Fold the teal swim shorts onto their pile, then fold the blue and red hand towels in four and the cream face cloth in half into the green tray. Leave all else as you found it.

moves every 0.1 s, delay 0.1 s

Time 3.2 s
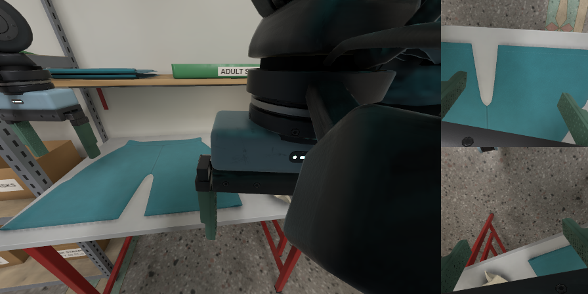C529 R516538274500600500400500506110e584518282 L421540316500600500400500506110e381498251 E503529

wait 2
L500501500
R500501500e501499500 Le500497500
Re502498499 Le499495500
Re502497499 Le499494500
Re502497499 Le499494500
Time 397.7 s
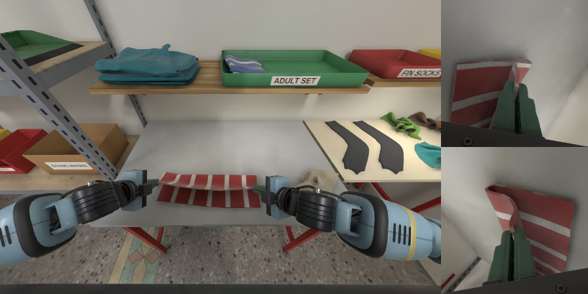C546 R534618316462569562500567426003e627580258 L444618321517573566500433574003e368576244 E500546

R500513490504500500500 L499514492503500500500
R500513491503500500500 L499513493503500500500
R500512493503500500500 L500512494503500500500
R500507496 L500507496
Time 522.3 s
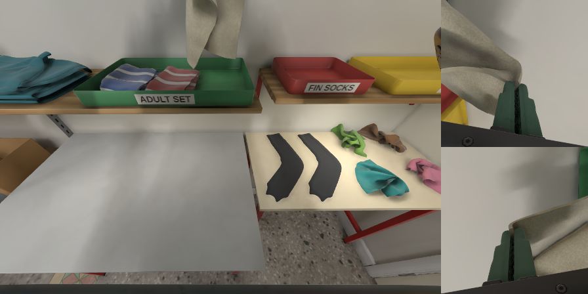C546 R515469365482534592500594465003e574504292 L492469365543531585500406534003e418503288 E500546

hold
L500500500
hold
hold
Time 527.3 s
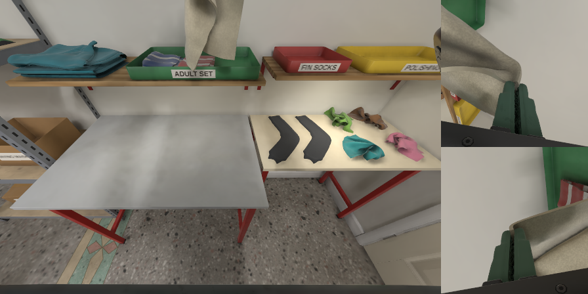C546 R514469365482534592500594466003e574505292 L492469365543531585500406534003e419503289 E500546

B491502500
hold
hold
hold
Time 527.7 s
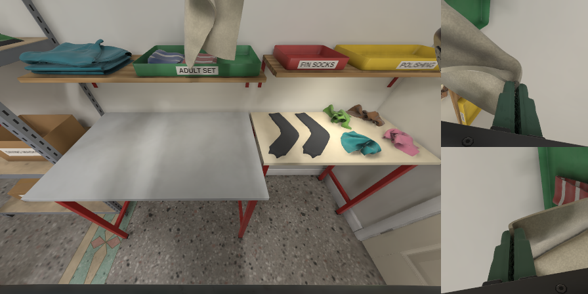C546 R515469365482534592500594466003e574505292 L492469365543531585500406534003e418503288 E500546

hold
hold
hold
hold
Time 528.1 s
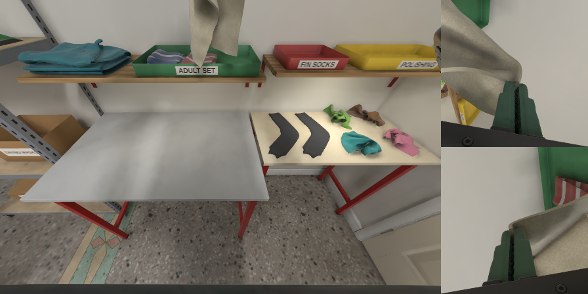C546 R515469365482534592500594466003e574505292 L492469365543531585500406534003e419503288 E500546

hold
hold
hold
hold
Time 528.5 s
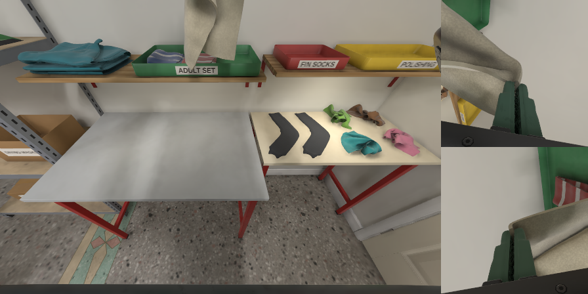C546 R514469365482534592500594465003e574505292 L492469365543531585500406534003e418503288 E500546

hold
hold
hold
hold
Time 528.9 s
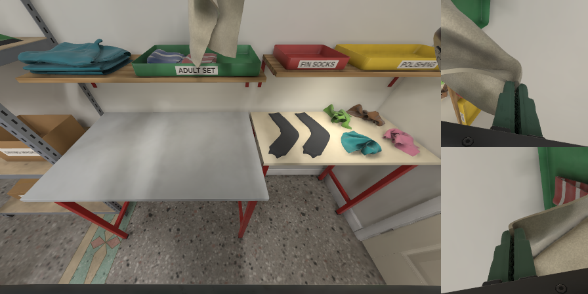C546 R514469365482534592500594465003e574505292 L492469365543531585500406534003e418503288 E500546

hold
hold
hold
hold
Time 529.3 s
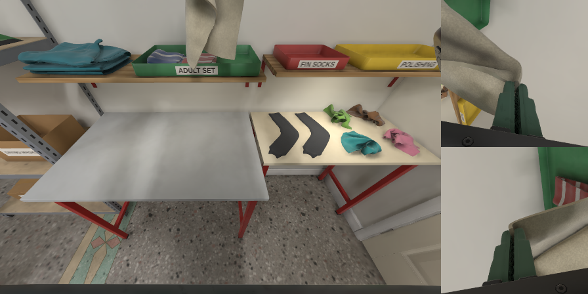C546 R514469365482534592500594465003e574505292 L492469365543531585500406534003e418503288 E500546

hold
hold
hold
hold
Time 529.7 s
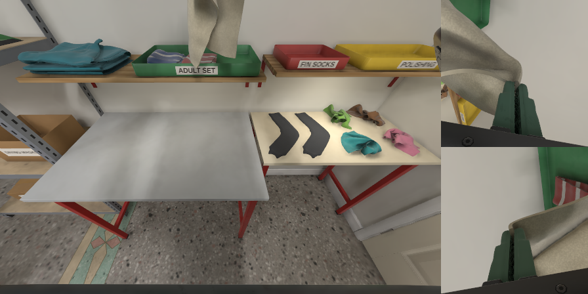C546 R514469365482534592500594465003e574505292 L492469365543531585500406534003e418503288 E500546

hold
hold
hold
hold
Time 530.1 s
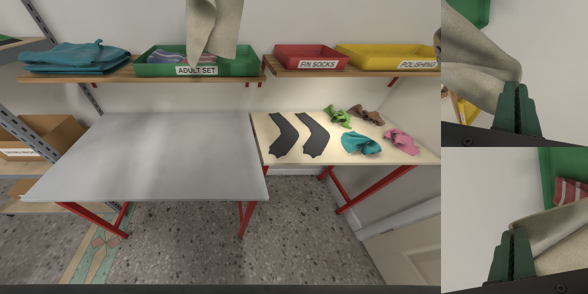C546 R514469365482534592500594465003e574505292 L492469365543531585500406534003e418503288 E500546

hold
hold
hold
hold
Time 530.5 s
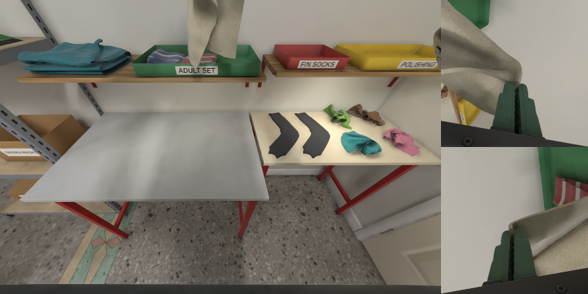C546 R514469365482534592500594465003e574505292 L492469365543531585500406534003e418503288 E500546

hold
hold
hold
hold
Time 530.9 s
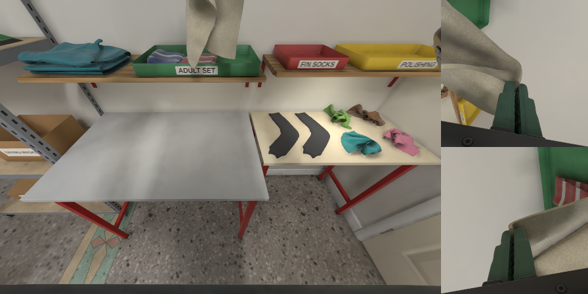C546 R514469365482534592500594465003e574505292 L492469365543531585500406534003e418503288 E500546

hold
hold
hold
hold
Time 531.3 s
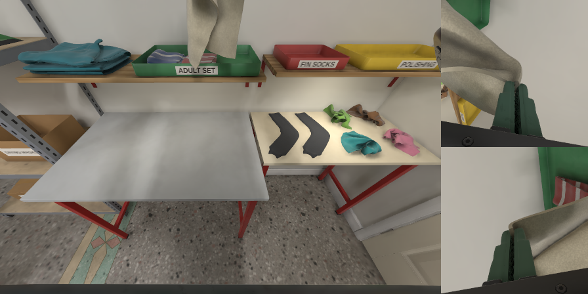C546 R514469365482534592500594465003e574505292 L492469365543531585500406534003e418503288 E500546

hold
hold
hold
hold
